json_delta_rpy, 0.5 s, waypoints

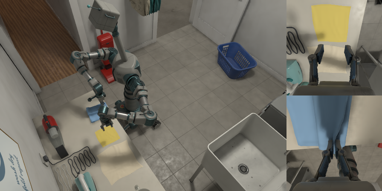R 348 87 815, -1 0 -100, -3 -100 0, 4. L 426 386 924, 1 0 -100, -100 5 -1, 55. Base. Camera 596 1156 2310, -32 -51 -80, -85 53 0

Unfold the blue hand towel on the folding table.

{"right": {"position": {"x": 6.6, "y": -51.9, "z": 43.2}, "rotation": {"roll": -0.6, "pitch": 0.2, "yaw": 0.0}, "grip": 0.03}, "left": {"position": {"x": -0.4, "y": -0.5, "z": 0.3}, "rotation": {"roll": -0.1, "pitch": 0.3, "yaw": 0.1}, "grip": 0.58}, "base": {"forward": 0.6, "left": 0.2, "turn_left": 0.0}}
